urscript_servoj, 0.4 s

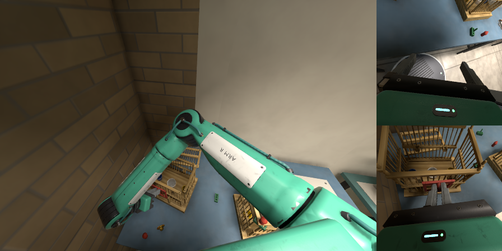R joints 88 -23 -125 92 -105 101 -32, 410 92 190, 48 -54 -69, -54 -80 25, 11. L joints -45 31 -43 132 4 -36 3, 113 16 87, 30 -67 -69, -70 -64 32, 110. Torso joints 769. Base. Head -10 40. Camera 136 -12 810, 75 -13 -65, -17 -98 0
servoj([1.5283, -0.4029, -2.1829, 1.6097, -1.8305, 1.7674, -0.5631]) # right
rq_move(230) # right
servoj([-0.7850, 0.5331, -0.7560, 2.2985, 0.0703, -0.6286, 0.0438]) # left
rq_move(0) # left
set_torso([0.769])
set_base([0.000, 0.000, 0.0000])
set_head([-0.1756, 0.6999])

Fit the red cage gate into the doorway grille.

servoj([1.4797, -0.3755, -2.1831, 1.5771, -1.8771, 1.7812, -0.5842]) # right
rq_move(254) # right
servoj([-0.7845, 0.5336, -0.7560, 2.2959, 0.0711, -0.6257, 0.0438]) # left
set_torso([0.770])
set_base([0.000, 0.000, 0.0001])
